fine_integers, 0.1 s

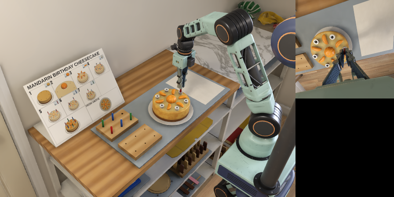R 479 -109 136, 0 0 -100, -1 -100 0, 8. Base. Camera -165 855 1016, 51 -57 -65, -74 -67 1
47908,-10856,13569,31368,-154,10,773,0,0,0

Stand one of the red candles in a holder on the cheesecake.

47839,-10789,13470,31374,-154,19,2187,-18,12,-1
